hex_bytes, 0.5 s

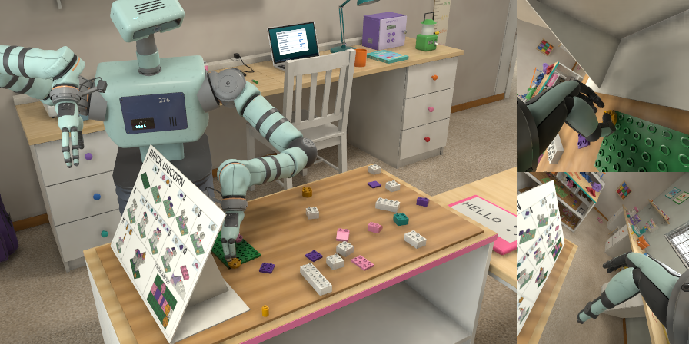R -426 465 1054, 0 100 -3, 15 -3 -99, 81, tips 13 -10 103, 18 89 104, 3 89 105. L -99 759 1048, 0 100 -2, 3 2 100, 7, tips 15 -26 90, 15 -53 91, 5 -36 62. Base. Camera 797, -2 45 89, 100 4 0

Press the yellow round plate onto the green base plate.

8008008008008008000008008008008008008008008008007EE80A74981080E6D8B5D7F28897FE7F7773800800800800800800800
